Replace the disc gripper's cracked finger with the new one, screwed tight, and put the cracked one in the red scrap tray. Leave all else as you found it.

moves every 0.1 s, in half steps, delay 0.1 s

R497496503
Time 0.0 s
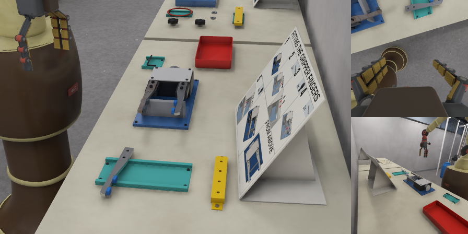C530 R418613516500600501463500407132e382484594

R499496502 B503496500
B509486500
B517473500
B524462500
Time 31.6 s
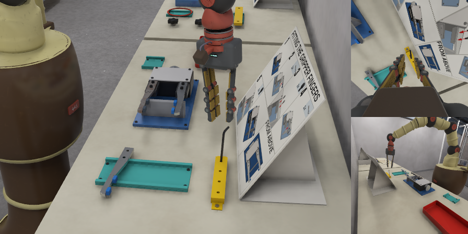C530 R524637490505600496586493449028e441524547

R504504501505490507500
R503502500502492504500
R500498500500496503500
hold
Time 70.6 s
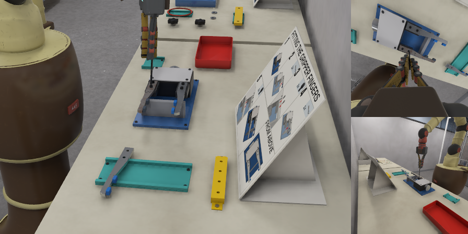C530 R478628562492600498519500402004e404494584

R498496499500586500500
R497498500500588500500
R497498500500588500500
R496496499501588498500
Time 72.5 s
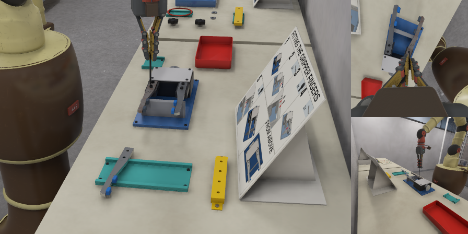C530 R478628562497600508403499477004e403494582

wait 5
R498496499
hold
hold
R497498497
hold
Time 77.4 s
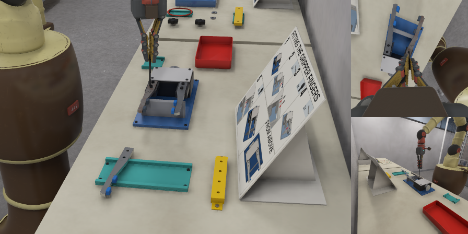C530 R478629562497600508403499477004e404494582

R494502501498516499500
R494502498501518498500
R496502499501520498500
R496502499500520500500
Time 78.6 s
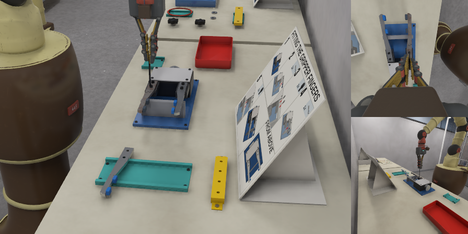C530 R478629562501600508401499514004e402494582

R496500502
hold
R496498499
R494496501
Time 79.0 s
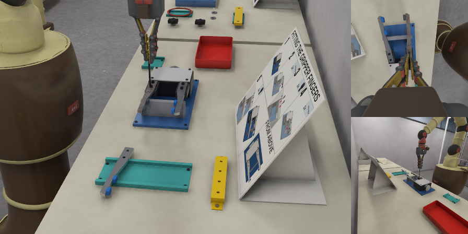C530 R478629562502600508402500519004e401493582

hold
R496496502
hold
hold
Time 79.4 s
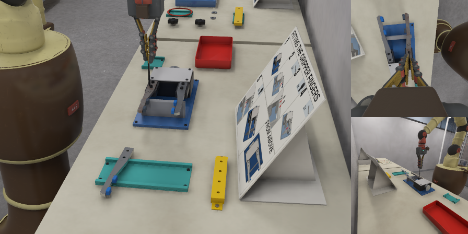C530 R478629562501600508402500519004e401493583

R498498499
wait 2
R498500499
R498502499
R498504499500500500500
R498502499500496500500
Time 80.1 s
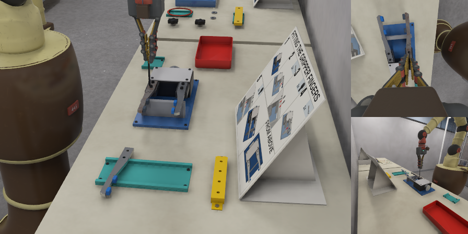C530 R478629562501600508402500519004e401493582

R496502499500488500500
R496502499500482500500
R496502499500482500500
R496504499500482500500
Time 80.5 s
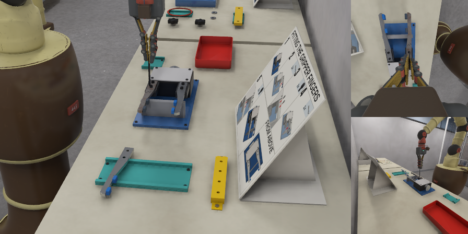C530 R478629562500600508401499512004e402494582

R496502499500480500500
R494502501498480499500
R494502501498482499500
R496502499500482500500
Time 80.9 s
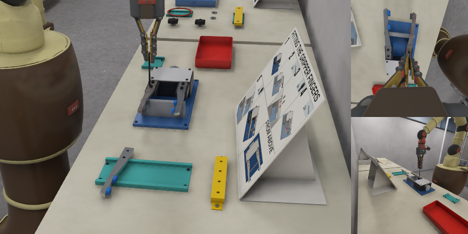C530 R478629562499600508400499498004e402494582

R497502497502482501500
R494504501500480500500
R496502499500480500500
R494502501500486500500
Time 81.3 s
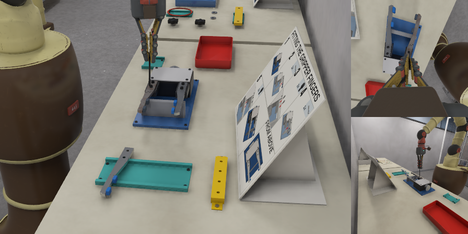C530 R478629562498600508401499484004e403494582

R496502502500494500500
R496500502
hold
R496498499
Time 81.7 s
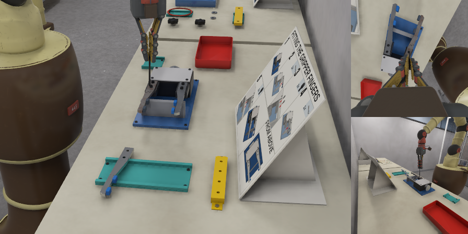C530 R478629562498600507403499478004e403494582

R498496499
hold
hold
R498498499
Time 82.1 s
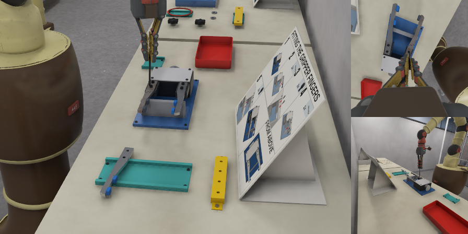C530 R478629562498600508403499478004e403494582

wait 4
R498500499
hold
R497502500
R498502499500504500500
R496502499501510498500
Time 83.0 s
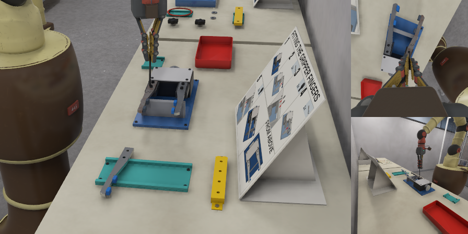C530 R478629562497600507402499478004e403494582

R496502499501516498500
R496502499500518500500
R496502499500520500500
R496502499500520500500
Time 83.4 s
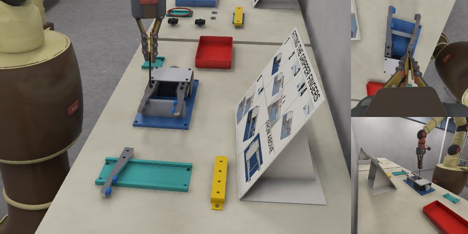C530 R478629562499600508401499489004e403494582

R496502499500520500500
R496502499500518500500
R494502501500518500500
R494502501500520500500
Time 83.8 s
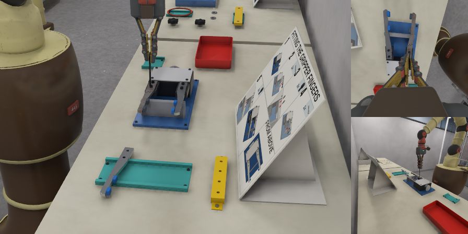C530 R478629562500600508400500503004e403493582

R494502501500520500500
R497502500502520501500
R497502500502514501500
hold
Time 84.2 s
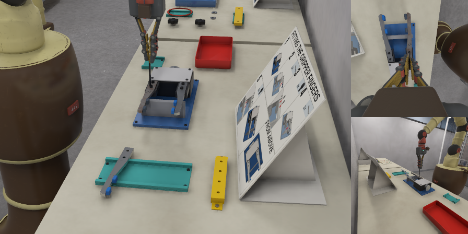C530 R479629562501600508401499517004e402493582

R493500499501502498500
hold
R496498499
hold
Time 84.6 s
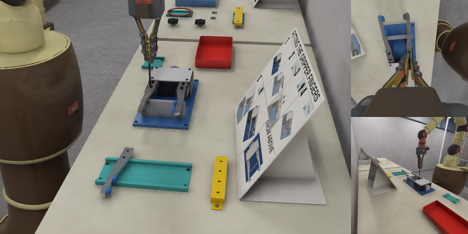C530 R478629562502600508402500519004e401493582

R500496500
hold
R498498499
hold
hold
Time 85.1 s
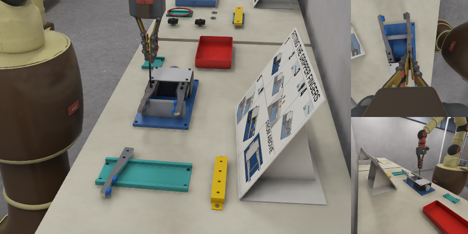C530 R479629562501600508402500519004e402493582

R498496499
R498498499
hold
R496502499
R496502499
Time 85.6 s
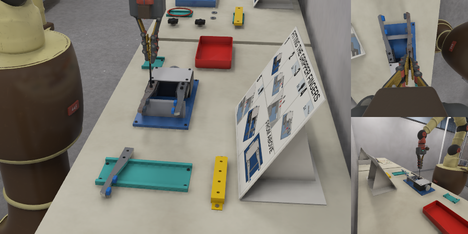C530 R479629562501600508402500519004e402493582

R497502497500496500500
R498502499499490502500
R498502499499484502500
R497502497500480500500
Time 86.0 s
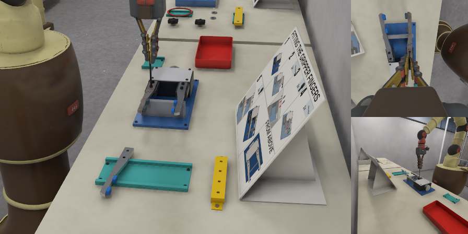C530 R479630562501600508401499514004e403493582

R496502499500480500500
R494502501498482499500
R494502501498482499500
R496502499500480500500
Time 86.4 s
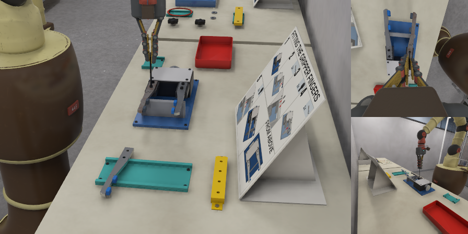C530 R479630562500600508400500500004e403494582

R496502499500480500500
R496502499500480500500
R496502499500482500500
R497502500499482502500
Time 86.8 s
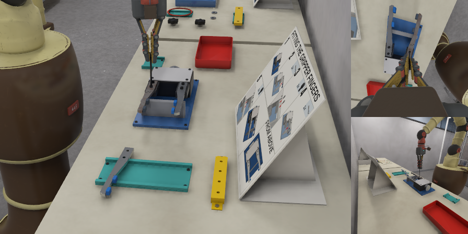C530 R479630562499600508401500486004e404494582

R498496499500506500500
hold
hold
R496498499
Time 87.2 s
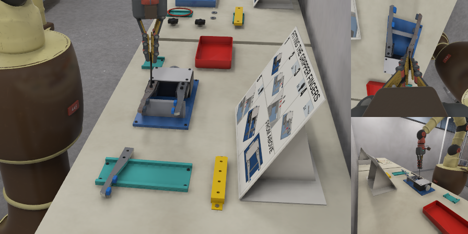C530 R479630562499600509401500487004e404494582

hold
hold
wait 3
R498498499500498500500
R498498499500494500500
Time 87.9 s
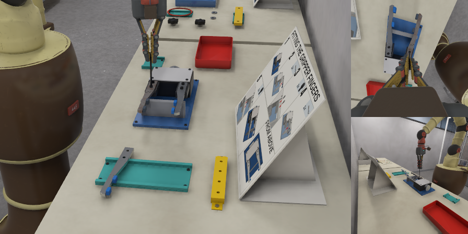C530 R479630562499600508401500487004e404494582

R498498499500490500500
R497498500498488499500
R496498499500488497500
R497498497501488498500
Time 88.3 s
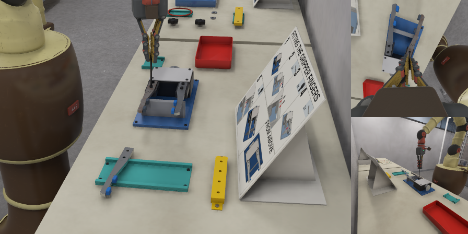C530 R479630562498600508402500479004e404494582

R498498499500488500500
R498498499500488500500
R498498499500488500500
R498498499500488500500
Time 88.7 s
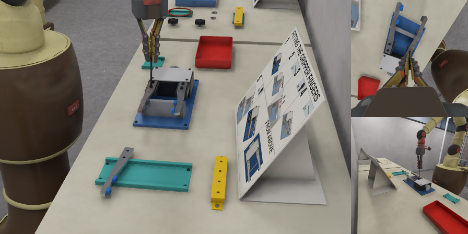C530 R479630562497600508404500471004e404494582

R497498500498488499500
R497496500498490499500
R497496500500504500500
hold
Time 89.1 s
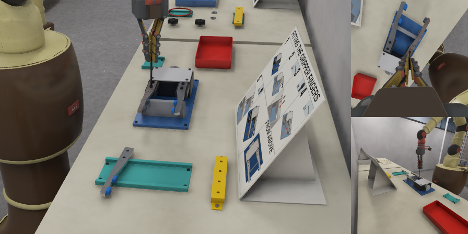C530 R479630562497600507407500464004e404494582

R497498497
hold
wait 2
R498500499
R498502499
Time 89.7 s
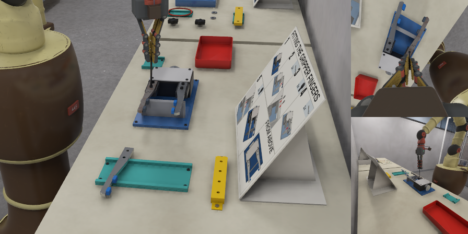C530 R479630562497600508406500467004e405494582

R497504500
hold
hold
hold
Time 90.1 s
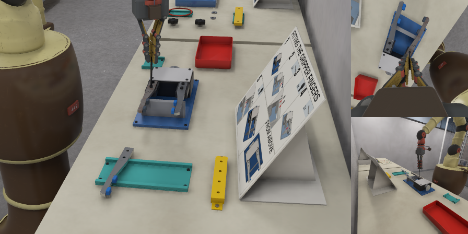C530 R479630562497600508406500467004e405494582

R497502497
hold
hold
R496502499
R494500501
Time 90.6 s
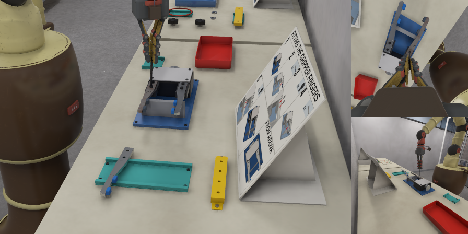C530 R479630562497600508406500467004e405494582

R494502501
hold
R497504500
R497506500
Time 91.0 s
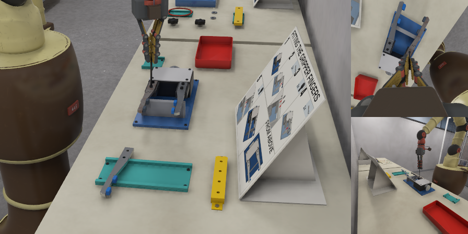C530 R479630562497600508406500467004e405494582

R497506497502492501500
R494506498501478498500
R494506498501466498500
R496504499500462500500
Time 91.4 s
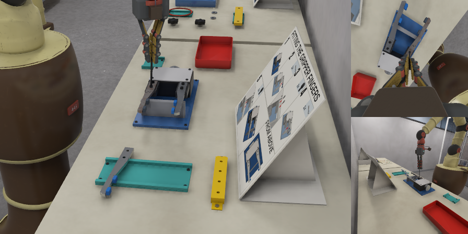C530 R479630562496600508408500460004e405494581

R494504501500462500500
R494506501500462500500
R494506501498462499500
R496504499500462500500
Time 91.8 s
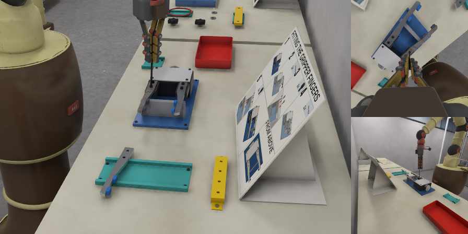C530 R479630562495600507423500436004e406494582

R494504501500462500500
R494506501500462500500
R494506501500462500500
R494506501500462500500
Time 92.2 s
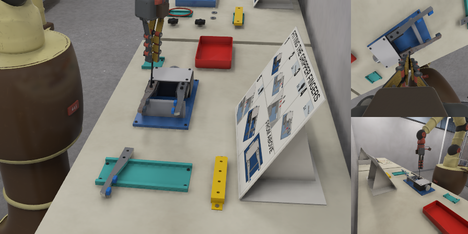C530 R479630562493600505443500418004e407494582

R494504501500462500500
R496506499500462500500
R496506499500462500500
R496506499500462500500
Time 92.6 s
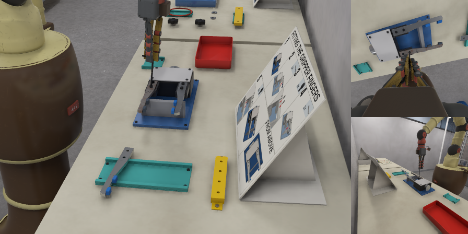C530 R479630562492600503468500405004e407494582

R494506501500462500500
R494504498501462498500
R494506498501462498500
R496506499500462500500
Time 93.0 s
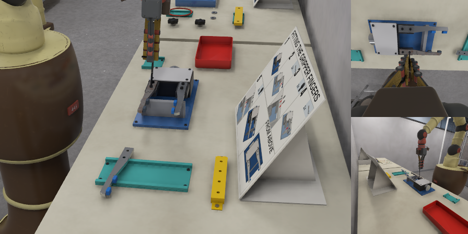C530 R479630562492600501492500400004e407494583

R494506501498462499500
R496504499500462500500
R494506501500462500500
R493506499500462500500
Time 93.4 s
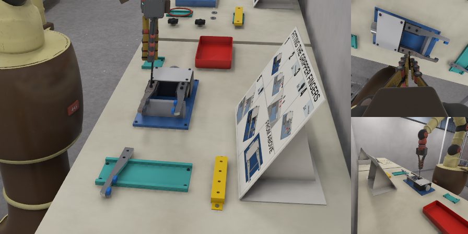C530 R479630562492600499523501403004e406494583

R493506499500462500500
R493504499500462500500
R494504498500462500500
R494506501500462500500
